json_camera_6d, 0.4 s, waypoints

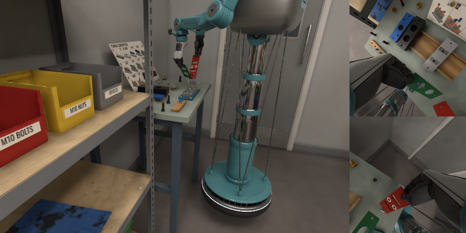R 149 -410 1482, -19 98 -4, 38 11 92, 0, tips 18 41 124, 21 53 125, 6 49 124. L 40 -307 1291, 25 51 82, 32 -84 43, 0, tips 15 -43 123, 23 -49 125, 7 -52 125. Base. Camera 1210, 3 -93 -37
{"right": {"position": [0.149, -0.410, 1.482], "rotation": [-0.906, -0.158, 0.392, 0.378, 0.111, 0.919], "gripper": 0.000, "thumb": [0.018, 0.041, 0.124], "index": [0.021, 0.053, 0.125], "middle": [0.006, 0.049, 0.124]}, "left": {"position": [0.040, -0.307, 1.291], "rotation": [-0.913, -0.154, 0.378, 0.321, -0.843, 0.431], "gripper": 0.000, "thumb": [0.015, -0.043, 0.123], "index": [0.023, -0.049, 0.125], "middle": [0.007, -0.052, 0.125]}, "base": [0.000, 0.000, 0.000]}

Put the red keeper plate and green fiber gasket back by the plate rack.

{"right": {"position": [0.157, -0.446, 1.479], "rotation": [-0.906, -0.159, 0.392, 0.378, 0.113, 0.919], "gripper": 0.000, "thumb": [0.022, 0.072, 0.108], "index": [0.020, 0.035, 0.116], "middle": [0.005, 0.036, 0.115]}, "left": {"position": [0.037, -0.337, 1.272], "rotation": [-0.913, -0.154, 0.378, 0.321, -0.844, 0.431], "gripper": 0.000, "thumb": [0.021, -0.072, 0.107], "index": [0.018, -0.032, 0.116], "middle": [0.004, -0.035, 0.114]}, "base": [0.000, 0.000, 0.000]}
